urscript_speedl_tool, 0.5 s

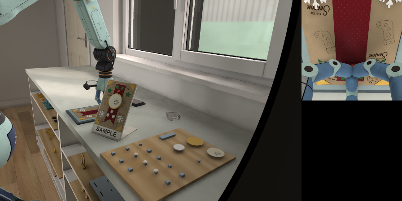R -194 356 950, 0 100 0, -10 0 100, 0, tips 0 -7 134, 7 4 134, -7 4 135. Base. Camera 373, 1 31 95, 100 -4 0

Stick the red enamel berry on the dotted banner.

speedl(in_tool([0.004, 0.003, 0.017, 0.00, 0.00, 0.00]), a=5)
rq_move(212)
set_thumb([0.000, 0.039, -0.037])
set_index([-0.047, -0.029, -0.058])
set_middle([0.048, -0.029, -0.061])
set_base([0.000, 0.000, 0.000])
